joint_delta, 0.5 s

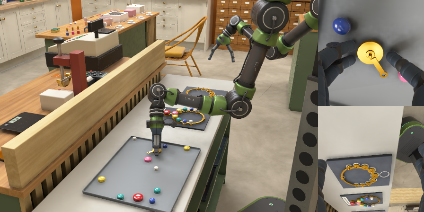R joints 9 39 73 35 -87 149, 700 -230 992, -14 22 -97, -84 -54 0, 126, tips 0 -75 146, 12 74 147, -12 74 147. L joints 51 7 97 -41 -100 -99, 295 600 842, 0 1 -100, -78 62 0, 44, tips 0 31 145, 12 -30 146, -12 -30 147. Torso joints 644. Base. Camera -712 1380 1608, 72 -57 -41, -62 -79 0

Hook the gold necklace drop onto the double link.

L500500498500502502484t500491500i500508500m500509500 B500500500
